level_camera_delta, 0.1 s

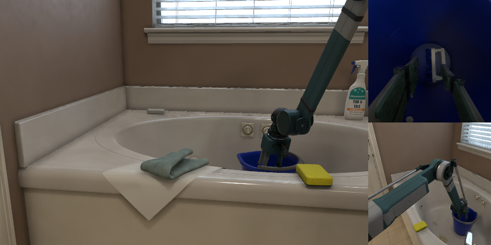R 400 565 1356, -5 97 25, 98 0 20, 55. Camera 847, 0 23 97, 100 0 0

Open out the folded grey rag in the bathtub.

hold
